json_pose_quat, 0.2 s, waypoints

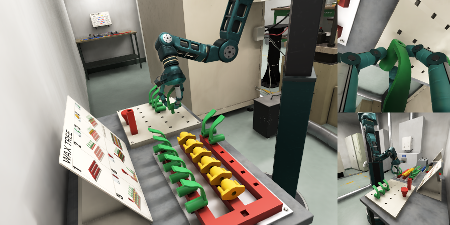R 330 278 989, 8 0 -100, 73 -68 6, 36, tips 0 -22 153, 24 14 155, -25 14 155. Base. Camera -58 1035 1369, 43 -78 -44, -90 -43 -13
{"arm": {"position": [0.330, 0.278, 0.989], "rotation": [0.018, 0.916, 0.399, 0.035], "gripper": 0.036, "thumb": [0.000, -0.022, 0.153], "index": [0.024, 0.014, 0.155], "middle": [-0.025, 0.014, 0.155]}, "base": [0.000, 0.000, 0.000]}

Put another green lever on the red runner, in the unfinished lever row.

{"arm": {"position": [0.284, 0.312, 1.001], "rotation": [0.028, 0.916, 0.399, 0.030], "gripper": 0.021, "thumb": [0.000, -0.007, 0.147], "index": [0.018, 0.011, 0.153], "middle": [-0.018, 0.010, 0.153]}}
